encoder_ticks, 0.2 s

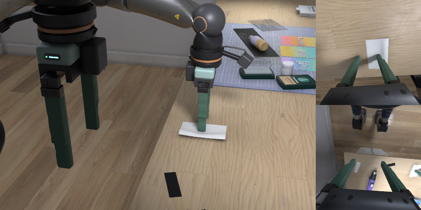R joints 105 15 -88 104 -75 92 -90, 347 -2 949, 0 0 -100, 0 100 0, 80. L joints 72 61 -80 86 -99 84 26, 467 384 775, 0 1 -100, 2 -100 -1, 51. Torso joints 258. Camera 548 -410 1231, -20 86 -47, 97 23 -1
3241,2214,1052,3236,1200,3098,1030,80,2864,2745,1139,3030,921,3001,2341,51,258

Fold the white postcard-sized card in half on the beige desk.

3242,2214,1053,3235,1201,3098,1029,80,2872,2750,1132,3027,928,3001,2334,51,258
